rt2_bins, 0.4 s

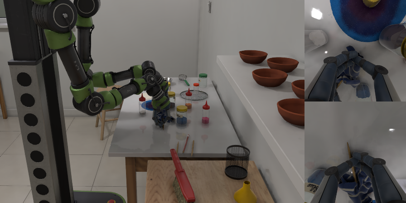R 442 123 16, 0 0 -100, -100 3 0, 0, tips 0 0 143, 12 3 145, -12 1 145. L 431 296 40, 0 0 -100, 89 46 0, 0, tips 0 2 141, 12 -3 143, -12 -7 145. Base. Camera 506 -1347 728, -7 93 -37, 100 7 -1

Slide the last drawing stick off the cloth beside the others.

0 128 128 129 128 128 128 254 128 127 129 128 129 128 128 129 128 128 128 128 128 128 128 255 128 128 128 128 128 128 128 128 128 128 128 128
